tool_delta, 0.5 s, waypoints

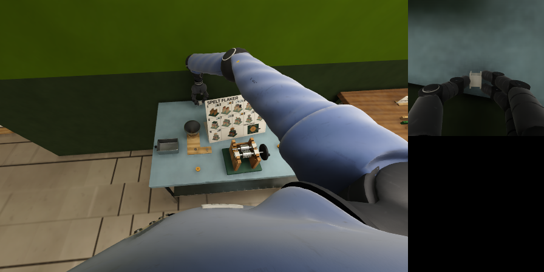R -32 875 893, 4 100 1, -98 4 -20, 21, tips 0 -23 176, 15 20 178, -15 21 177. Base. Camera 904, 0 84 54, 100 0 0

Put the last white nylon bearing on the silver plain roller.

R507492303500500500485t500506498i500495499m500496499 B500500500
